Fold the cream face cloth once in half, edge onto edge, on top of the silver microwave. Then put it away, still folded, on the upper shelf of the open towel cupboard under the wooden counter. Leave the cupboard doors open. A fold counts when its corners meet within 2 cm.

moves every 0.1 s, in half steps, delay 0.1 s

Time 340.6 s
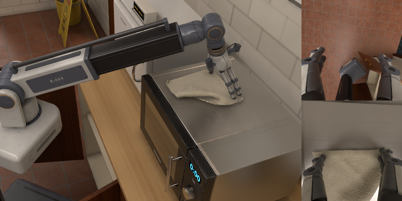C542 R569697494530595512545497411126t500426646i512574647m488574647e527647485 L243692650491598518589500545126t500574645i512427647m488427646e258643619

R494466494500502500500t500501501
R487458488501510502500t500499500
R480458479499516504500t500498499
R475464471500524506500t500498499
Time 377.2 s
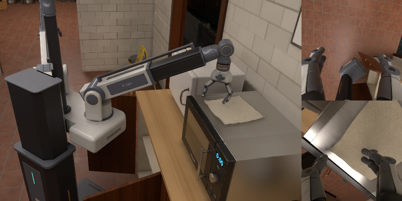C530 R591667546501600499591499458082t500432645i512531647m488531647e567615549 L333668756494598520596500528126t500574645i512427647m488427646e342619722

R495498503499482498500t500523500
R493498504499476498500t500520500
R490498506499470498500t500514500
R488496507499464498500t500512500
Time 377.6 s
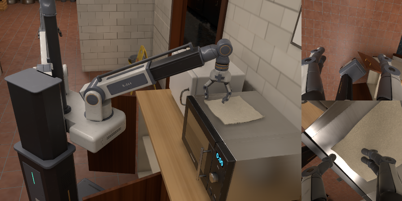C530 R590667547502600499596497473058t500455646i512531647m488531647e565615550 L333668756494598520596500528126t500574645i512427647m488427646e342619722

R488496507499462498500t500511500
R488498507499462498500t500503499i500497499m500497499
R489498509499462498500t500512497i500489497m500489497
R491498508499462498500t500504499i500498499m500498499
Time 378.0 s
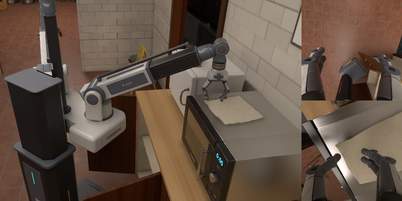C530 R587667549504600499600496501046t500465645i512528646m488528646e562616551 L333668756494598520596500528126t500574645i512427647m488427646e342619722

R491498508498464501500t500513498i500493499m500493499
R490500506498466501500t500498501i500506501m500507501
R490504506500470500500i500505501m500506501
R491510505500476500500
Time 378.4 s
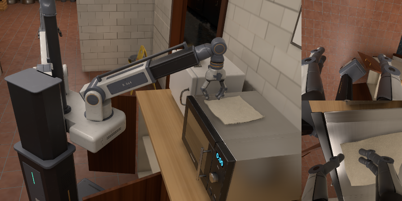C530 R586667550504600499597496526040t500470645i512528646m488528646e560616552 L333668756494598520596500528126t500574645i512427647m488427646e342619722

R495516503499484503500
R498518501500490504500
R499514498
R499510498501500502500
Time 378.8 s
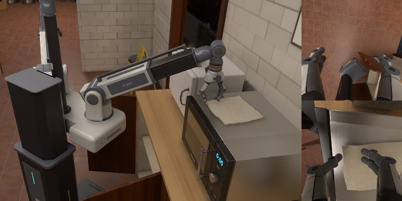C530 R585671551502600500594498534045t500468645i512530646m488531646e560619553 L333668756494598520596500528126t500574645i512427647m488427646e342619722

hold
hold
hold
R502500499t500497500i500504500m500503500
R504502500
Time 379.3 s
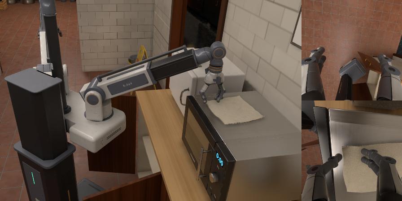C530 R585671551502600500594498533046t500468645i512531646m488531646e561620553 L333668756494598520596500528126t500574645i512427647m488427646e342619722

R504504500
R503506501
R500508500
R497510499
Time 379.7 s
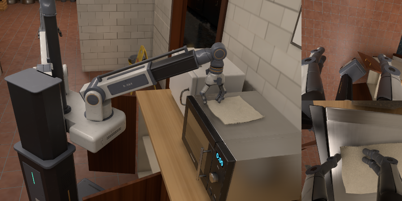C530 R586673551502600500594498533051t500465645i512534646m488533646e561621553 L333668756494598520596500528126t500574645i512427647m488427646e342619722

R497510499
R499512498
R500514500
R500498500i500499501
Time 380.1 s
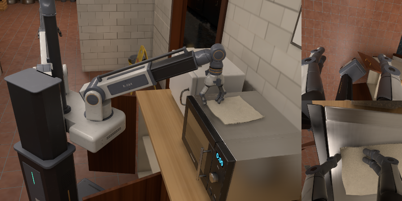C530 R585674551503600500594497533052t500466645i512535646m488534646e561622553 L332668756494598520596500528126t500574645i512427647m488427646e342619722

Rt500499501
hold
Rm500500501
hold
hold
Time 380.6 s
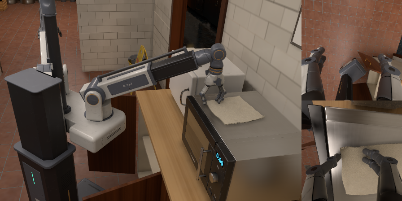C530 R586673551503600500594498533052t500465646i512534647m488534647e561622553 L333668756494598520596500528126t500574645i512427647m488427646e342619722

Rt500505500i500495500m500495500
R499502498
Rt500505500i500495500m500494500
R499504498t500506500i500495500m500495500
Rt500506500i500495500m500495500
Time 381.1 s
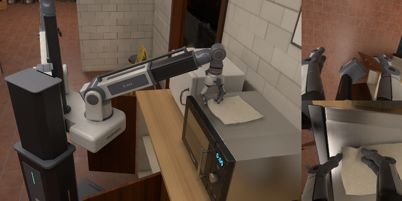C530 R586674551503600500594497533042t500470646i512530646m488529647e561622553 L333668756494598520596500528126t500574645i512427647m488427646e342619722

Rt500506500i500495500m500495500
Rt500506500i500495500m500495500
Rt500506500i500495500m500495500
Rt500506500i500495500m500495500
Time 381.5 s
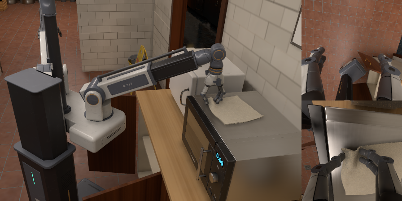C530 R586674551503600500594497533031t500477646i512525646m488525647e561622553 L333668756494598520596500528126t500574645i512427647m488427646e342619722

Rt500506500i500496500m500495500
Rt500506500i500496500m500495500
Rt500506499i500496500m500495500
Rt500506499m500495500
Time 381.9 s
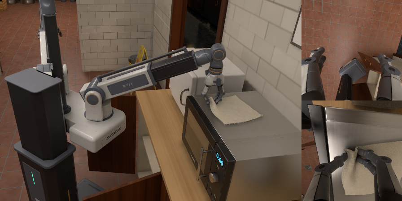C530 R586674551503600500594498533019t500484646i512520646m488519646e561622553 L333668756494598520596500528126t500574645i512427647m488427646e342619722

Rt500505500i500496501
Rt500504500m500496500
Rt500504501i500497501m500496501
Rt500505500i500496500
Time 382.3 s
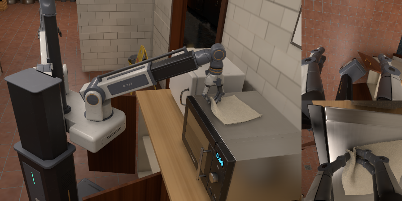C530 R586674551503600500594498533009t500489645i512516646m488515646e561622553 L333668756494598520596500528126t500574645i512427647m488427646e342619722

Rt500505500i500496500m500496500
Rt500506500i500496501m500495500
Rt500505500i500496501m500495500
Rt500506499i500496500m500495500
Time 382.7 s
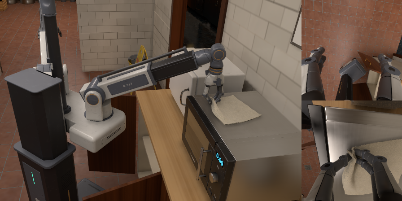C530 R586673551503600500594497533002t500493647i512513647m488512647e561622553 L333668756494598520596500528126t500574645i512427647m488427646e342619722

Rt500502499i500494500m500499500
Rt500508496i500495498m500494498
R499504498t500521488i500485493m500484493
Rt500531480i500477488m500476488
Rt500533477i500475487m500474486
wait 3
R502492499500498500500
R505482502499494498500
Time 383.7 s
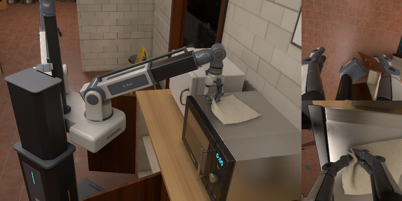C530 R586673551502600500594498534000t500496645i512511646m488511646e561621553 L333668756494598520596500528126t500574645i512427647m488427646e342619722

R512468505499490498500
R518456508500488496500
R528456514500490496500
R537462516
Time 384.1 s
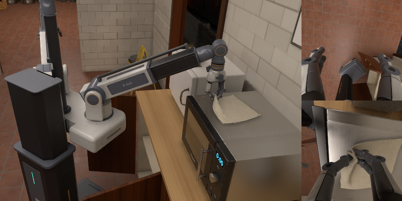C530 R589667552505600500592496540000t500496645i512511646m488511646e564615554 L333668756494598520596500528126t500574645i512427647m488427646e342619722

R540474519500498500500
R543484519
R543496519500500504500
R542504518500500504500
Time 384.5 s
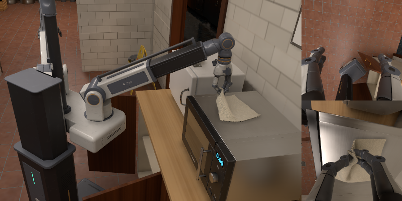C530 R598662556505600500591496542000t500496645i512511646m488511646e574611558 L333668756494598520596500528126t500574645i512427647m488427646e342619722

R539514517500500504500
R535522517
R531526515
R524524510
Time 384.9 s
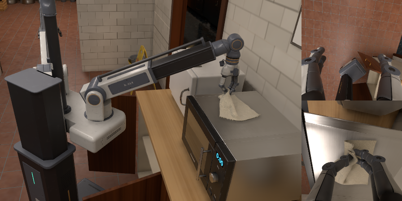C530 R606666560501600500591499541000t500496645i512511646m488511646e582614561 L333668756494598520596500528126t500574645i512427647m488427646e342619722

R515520506
R509514504
hold
hold
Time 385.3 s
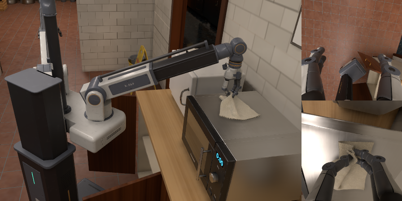C530 R609670561501600500591499541000t500496645i512511646m488511646e584617562 L333668756494598520596500528126t500574645i512427647m488427646e342619722

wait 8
Rt500530479i500476488m500475488
Rt500518488i500485493m500485493
Rt500497497i500500498m500499498
Rt500485500i500508500m500508500
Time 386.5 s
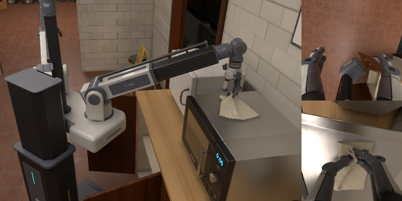C530 R609670561502600500591499541000t500494645i512511646m488511646e584617562 L333668756494598520596500528126t500574645i512427647m488427646e342619722

Rt500484500i500509501m500509501
Rt500484501i500510502m500510502
Rt500494501i500504501m500505501
Rt500499500i500501500m500501500
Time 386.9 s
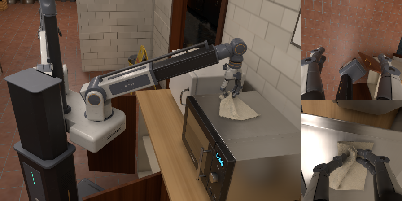C530 R609670561502600500591499541025t500478645i512520647m488520647e584617562 L333668756494598520596500528126t500574645i512427647m488427646e342619722

Rt500502500i500499500
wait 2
R496490498t500494500i500506500m500506500
R495480496501500497500t500490500i500510500m500509500
R491468492500500496500t500491500i500509500m500509500
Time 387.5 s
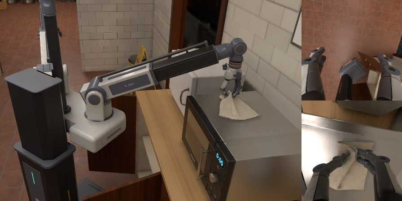C530 R609669561502600500591499541027t500477645i512522647m488522647e584616561 L333668756494598520596500528126t500574645i512427647m488427646e342619722

R484462484500500496500
R472458470499500494500
R462458457501500493500
R452462444499500494500
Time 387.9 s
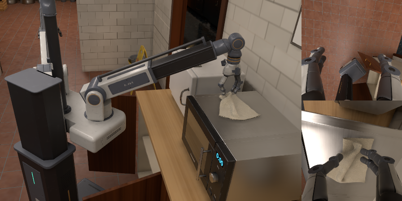C530 R605661557506600499591495542042t500470645i512529647m488529647e576609557 L333668756494598520596500528126t500574645i512427647m488427646e342619722

R447466438499500494500
R449472442499500494500
R455476449497500495500
R467484461
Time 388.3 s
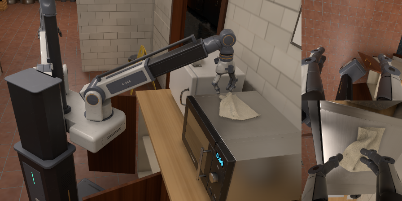C530 R595655545511599499590490542042t500470645i512529647m488529647e564605548 L333668756494598520596500528126t500574645i512427647m488427646e342619722

R479488475499500498500
R490494487
hold
hold
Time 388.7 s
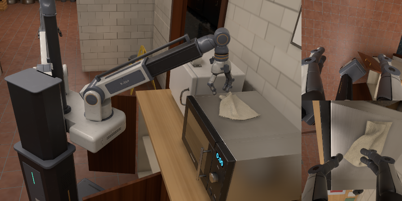C530 R591653541512599498590490542042t500470645i512529647m488529647e561604545 L333668756494598520596500528126t500574645i512427647m488427646e342619722

hold
hold
R502504492501502502500
R505512484
R508524470501504506500
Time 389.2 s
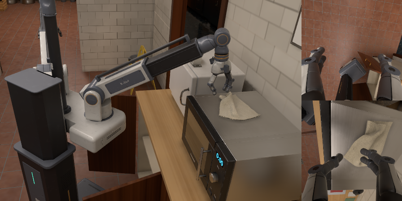C530 R591654540511599498591490541042t500470645i512529647m488529647e562605544 L333668756494598520596500528126t500574645i512427647m488427646e342619722

R510532460500506509500
R514540451501510511500
R513546449503510510500
R510544457502508508500
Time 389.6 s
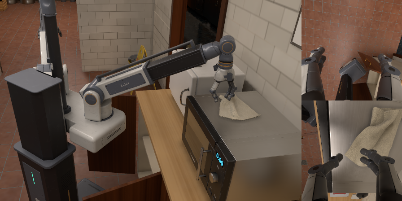C530 R593662531505600499593496536042t500470645i512529647m488529647e569612535 L333668756494598520596500528126t500574645i512427647m488427646e342619722

R508538470501504506500
R505530484500502504500
R501524493
R499516498
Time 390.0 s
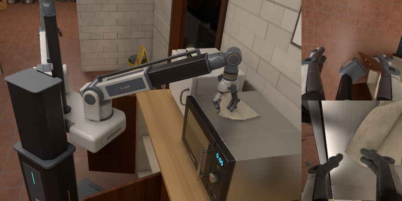C530 R595670526501600500594499533042t500470645i512529647m488529647e572618531 L333668756494598520596500528126t500574645i512427647m488427646e342619722

R499510498
R499502498501500502500
hold
R500498500500500500500
